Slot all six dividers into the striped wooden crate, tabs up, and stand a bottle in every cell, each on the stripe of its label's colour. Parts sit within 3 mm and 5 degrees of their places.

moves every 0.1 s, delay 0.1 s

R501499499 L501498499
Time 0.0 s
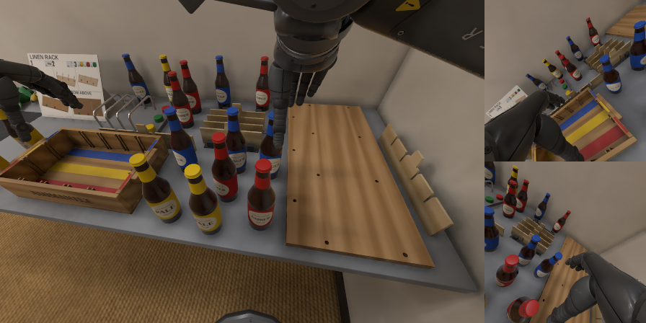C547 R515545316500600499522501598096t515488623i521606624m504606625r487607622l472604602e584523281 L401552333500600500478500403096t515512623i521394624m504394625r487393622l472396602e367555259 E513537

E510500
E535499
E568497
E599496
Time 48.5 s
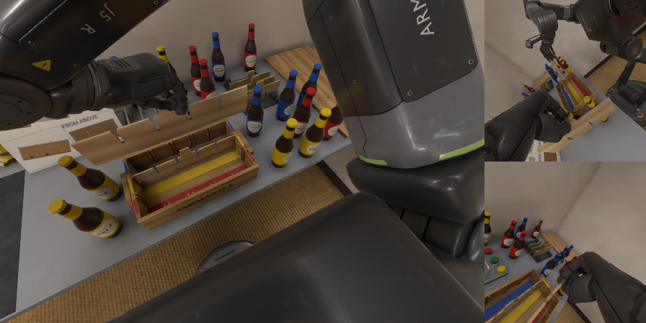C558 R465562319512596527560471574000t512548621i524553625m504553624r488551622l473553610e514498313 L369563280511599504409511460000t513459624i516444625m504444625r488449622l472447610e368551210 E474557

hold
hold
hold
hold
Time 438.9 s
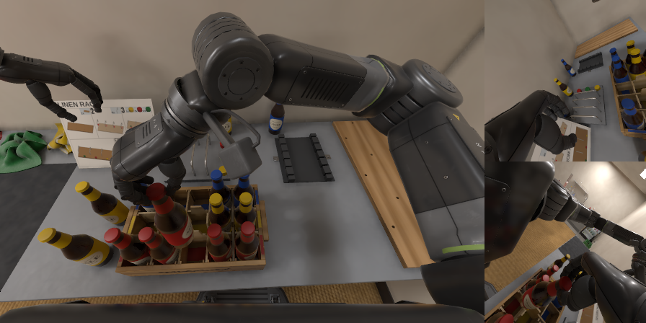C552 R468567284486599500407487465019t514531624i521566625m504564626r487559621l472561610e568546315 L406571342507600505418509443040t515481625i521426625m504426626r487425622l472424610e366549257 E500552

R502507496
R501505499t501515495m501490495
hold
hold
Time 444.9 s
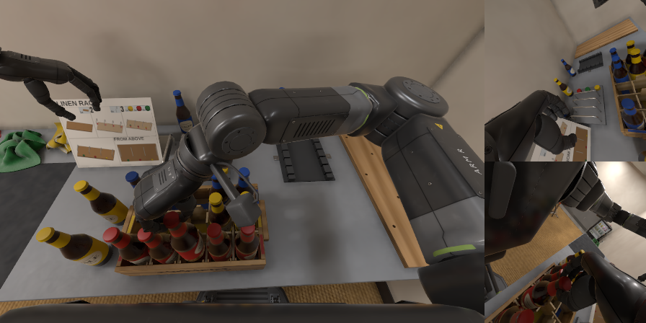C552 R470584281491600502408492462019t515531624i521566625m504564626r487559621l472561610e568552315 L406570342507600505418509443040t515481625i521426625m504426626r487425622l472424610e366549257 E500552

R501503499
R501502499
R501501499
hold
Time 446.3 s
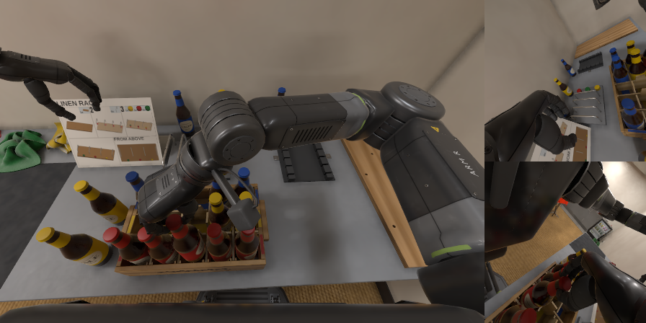C552 R470587281491600502408492462019t515531624i521566625m504563626r487559621l472561610e568554315 L406570342507600505418509443040t515481625i521426625m504426626r487425622l472424610e366549257 E500552

R501509499
R501511499
R502511499
R502511499
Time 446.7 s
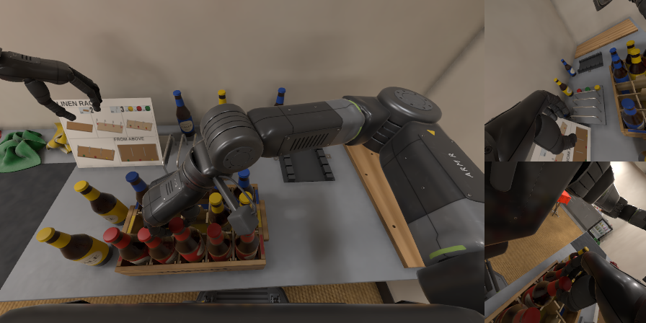C552 R470592281491600501408492462019t515531624i521566625m504563626r487559621l472561610e569556315 L406570342507600505418509443040t515481625i521426625m504426626r487425622l472424610e366549257 E500552

R501511499
R501511500
R501511500
R501508500
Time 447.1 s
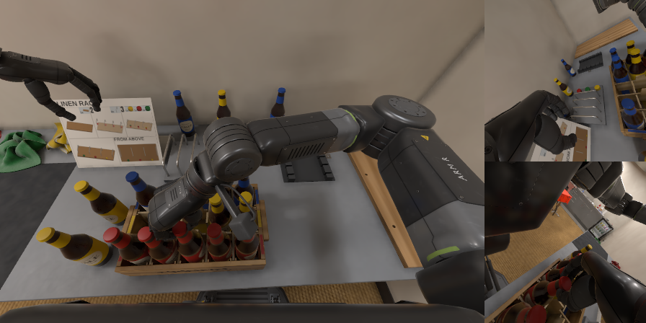C552 R470598281491600501408492462019t515531624i521566625m504563626r487559621l472561610e569560315 L406570342507600505418509443040t515481625i521426625m504426626r487425622l472424610e366549257 E500552

R501506499
R501502499
hold
hold
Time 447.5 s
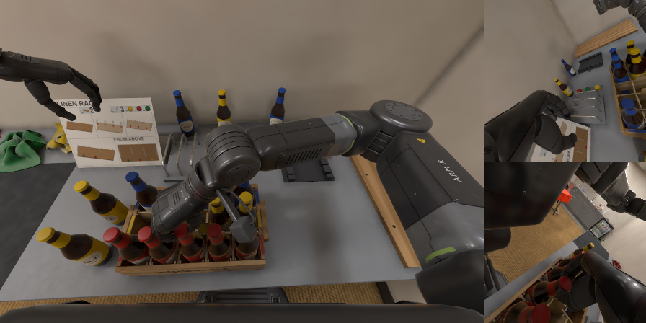C552 R470601281491600501408492462019t515531624i521566625m504563626r487559621l472561610e569562314 L406570342507600505418509443040t515481625i521426625m504426626r487425622l472424610e366549257 E500552

Rt500514496
hold
hold
hold
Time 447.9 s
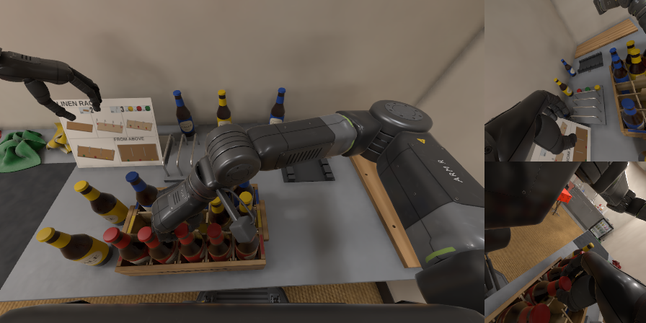C552 R470600281491600502408492462019t515531624i521566625m504563625r487559621l472561610e570562314 L406570342507600505418509443040t515481625i521426625m504426626r487425622l472424610e366549257 E500552

hold
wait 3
R501498499
R501499499
hold
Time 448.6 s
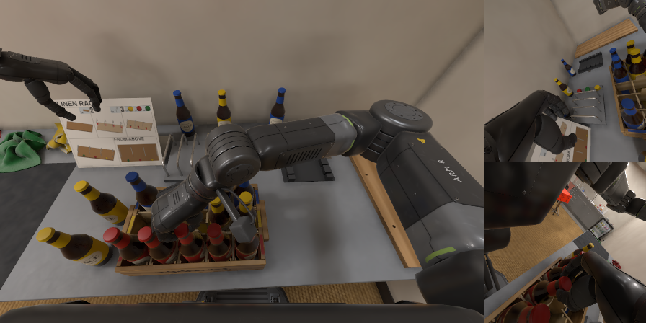C552 R470600281491600502408492462019t515531624i521566625m504563625r487559621l472561610e569562314 L406570342507600505418509443040t515481625i521426625m504426626r487425622l472424610e366549257 E500552

R501500499
R501501499
R500501499
R500501499
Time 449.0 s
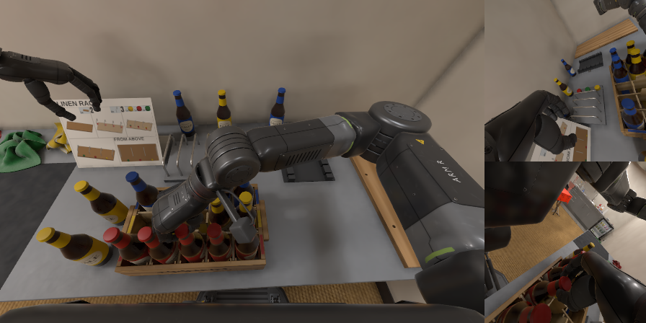C552 R470601281491600502408492462019t515531624i521566625m504563625r487559621l472561610e569563314 L406570342507600505418509443040t515481625i521426625m504426626r487425622l472424610e366549257 E500552

hold
R501501498
hold
hold
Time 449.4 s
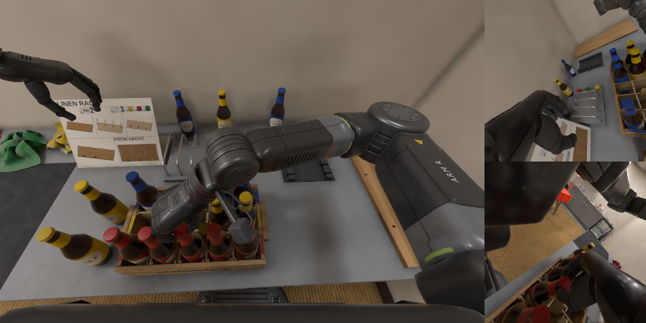C552 R469602281491600502408492462019t515531624i521565625m504563625r487559621l472561610e569563315 L406570342507600505418509443040t515481625i521426625m504426626r487425622l472424610e366549258 E500552

hold
R501502499t500507498i500497499m500495498
Rt499500500i500499500m500499500
Rt500499500i500501500m500501500r500501500l500501500
Rt500498500i500502500m500502500r500502500l500502500
Rt500498500i500502500m500502500r500503500l500503500
Rt500497500i500503500m500502500r500504500l500504500
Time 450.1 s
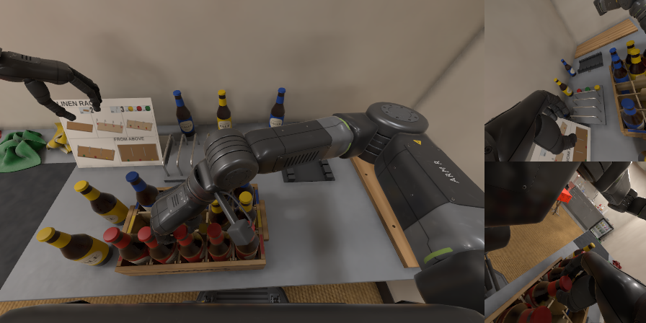C552 R469602281491600502408492462022t515529624i521567625m504565626r487560621l472562610e569563315 L406570342507600505418509443040t515481625i521426625m504426626r487425622l472424610e366549257 E500552

Rt500491500i500508500m500509499r500509500l500512500
Ri500508500m501511499r500510500l500513500
Ri500505500m500507500r500510500
Ri499500500r500507500
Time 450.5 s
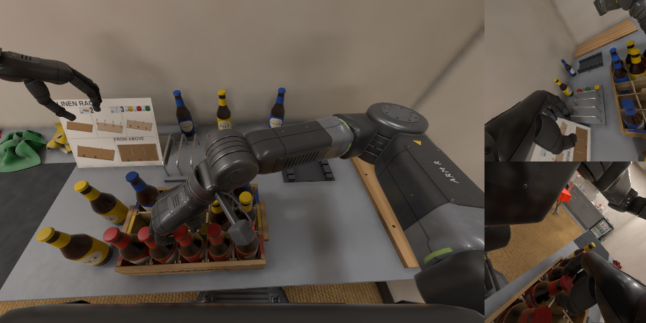C552 R469602281491600502408492462037t515522624i521574625m504573625r487569621l472573610e569563314 L406570342507600505418509443040t515481625i521426625m504426626r487425622l472424610e366549257 E500552

hold
Ri500499500m500499500
hold
hold
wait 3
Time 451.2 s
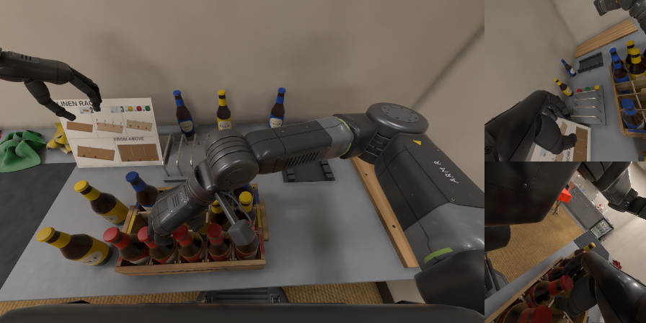C552 R469602281491600502408492462041t515519624i521575625m504575625r487576621l472577610e569563314 L406570342507600505418509443040t515481625i521426625m504426626r487425622l472424610e366549257 E500552

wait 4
R501494500
R501488500
R501481499
R502477499
R502475500
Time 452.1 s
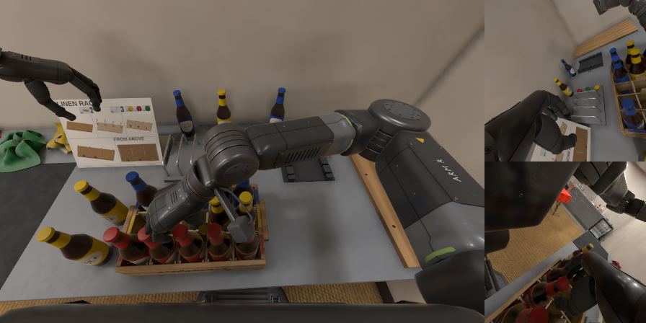C552 R469599281491600502408492462041t515519624i521575625m504575625r487576621l472577610e569561315 L406570342507600505418509443040t515481625i521426625m504426626r487425622l472424610e366549257 E500552

R502475503
R504477508500503500500e503483500
R506479515500507500500t500499500
R509484524500512500500
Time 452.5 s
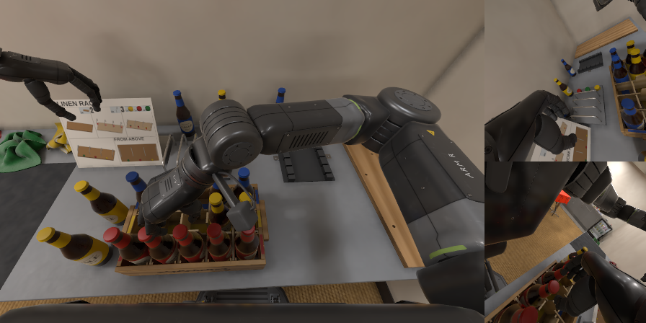C552 R469590282491600502408492462041t515519624i521575625m504575625r487576621l472577610e569555315 L406570342507600505418509443040t515481625i521426625m504426626r487425622l472424610e366549257 E500552

R512491532499516500500
R514494537499518500500
R515495539499519501500
R515496540499519501500
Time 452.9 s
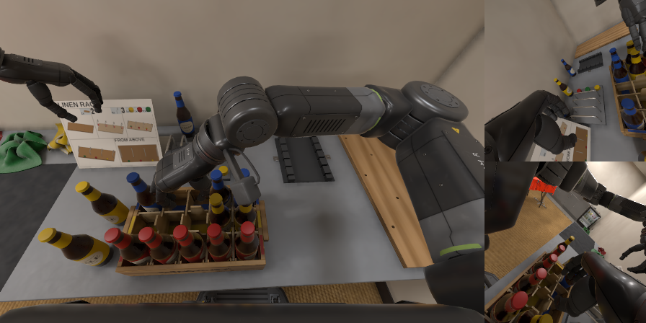C552 R473586292492600502403492479041t514519624i521575625m504575625r487576621l472577610e576553314 L406571342507600505418509443040t515481625i521426625m504426626r487425622l472424610e366549257 E500552

R515497540499518500500
R515497540500518500500
R515496539500518500500e514493495
R515495539500519500500
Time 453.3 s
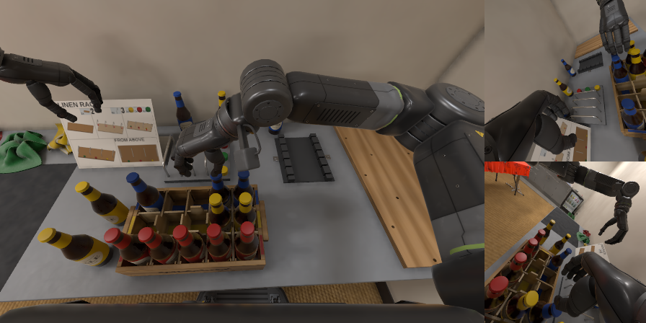C552 R479585310492600503401491507041t514519624i521575625m504575625r487576621l472577610e584552312 L406571342507600505418509443040t515481625i521426625m504426626r487425622l472424610e366549257 E500552

R515495539499519500500
R517497539499518500500
R518497539500518501500
R519498539500518501500
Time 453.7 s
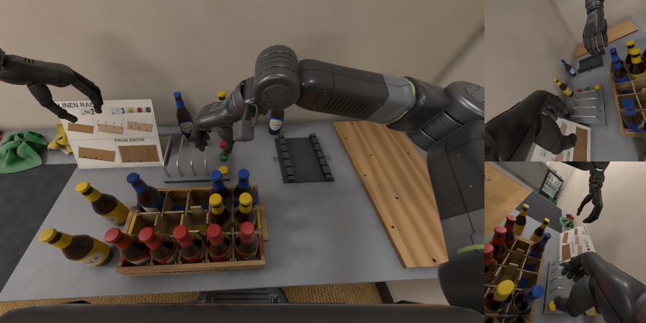C552 R484584326493600504406492532041t514519624i521575625m504575625r487576621l472577610e588551310 L406571342507600505418509443040t515481625i521426625m504426626r487425622l472424610e366549257 E500552

R520498539500518500500
R523499542500517500500e507496497
R526499544500516500500
R528500545500516500500
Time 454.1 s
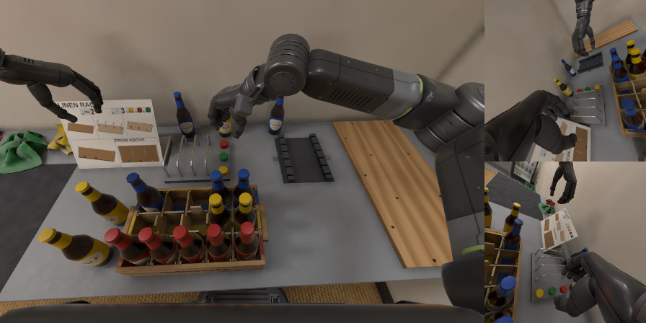C552 R491583340493600504415492552041t514519624i521575625m504575625r487576621l472577610e592550308 L406571342507600505418509443040t515481625i521426625m504426626r487425622l472424610e366549257 E500552

R529500545501516500500i500501500l500501500
R530501545501516500500
R530501545500516500500
R530501544500515500500e498497501
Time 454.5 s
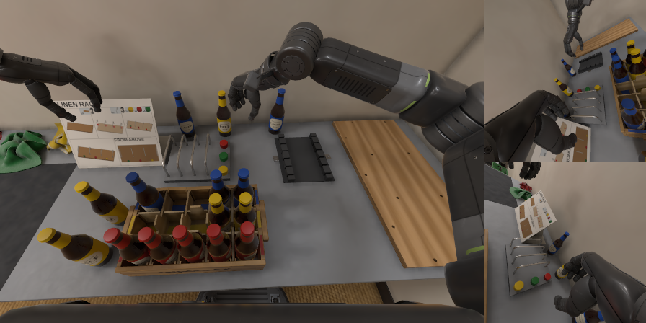C552 R503583361494600506430491571042t514519624i521575625m504575625r487576621l472578610e594550307 L406571342507600505418509443040t515481625i521426625m504426626r487425622l472424610e366549257 E500552

R530501544501515500500m500501500r500501500
R530501544501516500500
R530502545501516500500
R531502545500516500500
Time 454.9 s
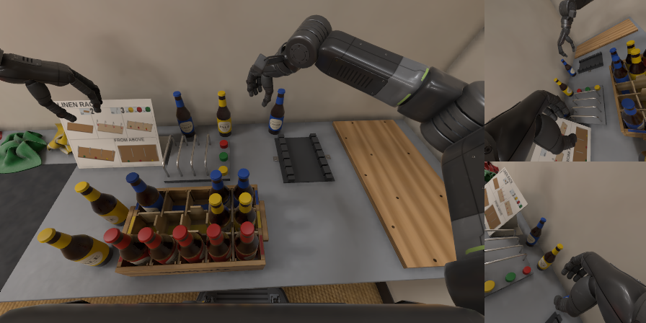C552 R514584378495600507447492584042t514519624i521575625m504576625r487576621l472578610e592550308 L406571342507600505418509443040t515481625i521426625m504426626r487425622l472424610e366549257 E500552

R530502544500516499500t501499500i500501500l500501499
R530501544501516499500
R529501544501515500500
R529502544501516500500e471496510
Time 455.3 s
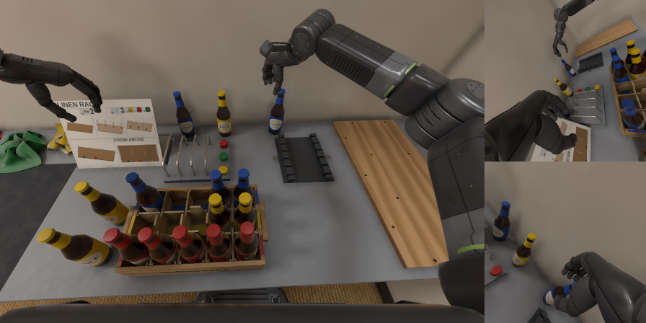C552 R525586394497600507464493593043t515518624i521576625m504576625r487576621l472578609e586550310 L406571342507600505418509443040t515481625i521426625m504426626r487425622l472424610e366549257 E500552

R527504542501516500500
R521509532501512500500
R515514521501507500500
R508520509
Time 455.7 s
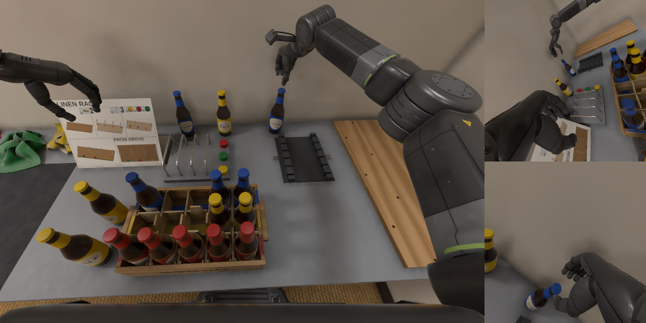C552 R536587413498600507485493599043t515518624i521576625m504576625r487577621l472579609e574549314 L406571342507600505418509443040t515481625i521426625m504426626r487425622l472424610e366549257 E500552

R504521503
R502518499
R501512499
R501506499
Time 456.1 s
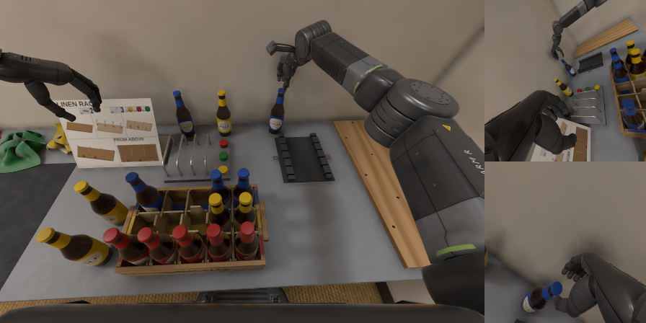C552 R538595415499600508488492599043t515518624i521576625m504576625r487577621l472579609e572553314 L406570342507600505418509443040t515481625i521426625m504426626r487425622l472424610e366549257 E500552

hold
hold
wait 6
R501501498
R501504498
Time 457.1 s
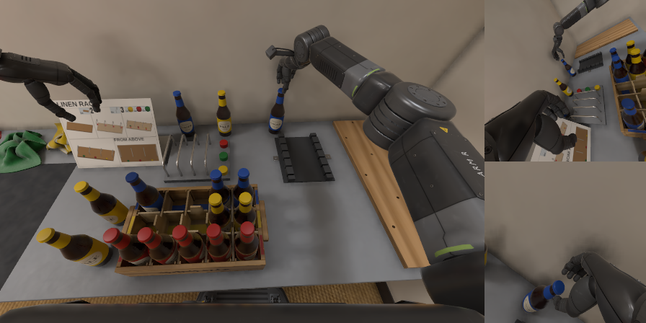C552 R538597416499600508488492599043t515518624i521576625m504576625r487577621l472579609e572554314 L406571342507600505418509443040t515481625i521426625m504426626r487425622l472424610e366549257 E500552

R501508498
R501510498
R501511498
R501511498
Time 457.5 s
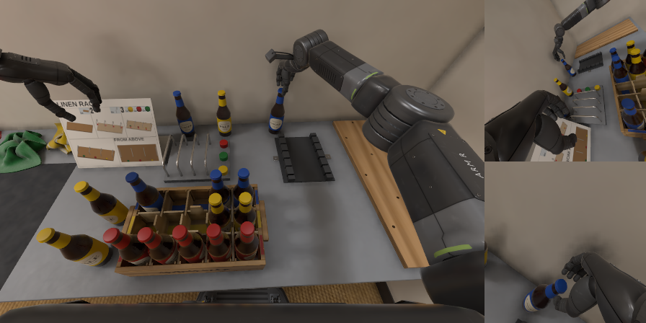C552 R538600415499600508488492599043t515518624i521576625m504576625r487577621l472579609e572555314 L406571342507600505418509443040t515481625i521426625m504426626r487425622l472424610e366549257 E500552

R501508498
R501505499
R501502499
hold
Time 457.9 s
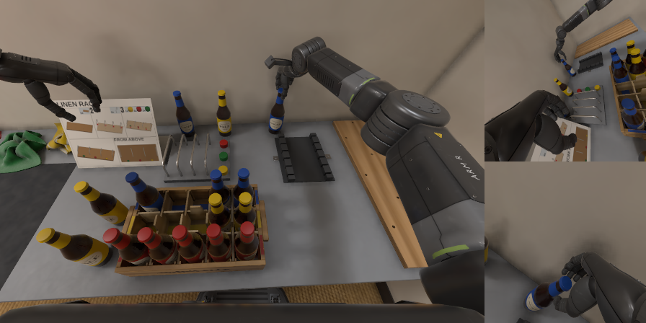C552 R538604415499600508488492599043t515518624i521576625m504576625r487577621l472579609e572557314 L406571342507600505418509443040t515481625i521426625m504426626r487425622l472424610e366549257 E500552

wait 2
Rt500502500i500497500m500497500r500497500l500496500
Ri500499500m500499500r500496500
Rt500508499i500496499m500498499
Rt499500500i499500500m500499500
